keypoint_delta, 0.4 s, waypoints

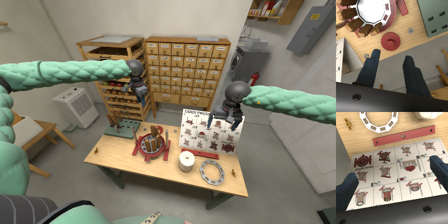R 274 448 380, 0 100 0, -99 0 17, 110. L -164 419 549, 0 100 1, -67 0 75, 36. Camera 802, 0 67 74, 100 0 0

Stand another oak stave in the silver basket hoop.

R500500500 L427470530489501477510501521
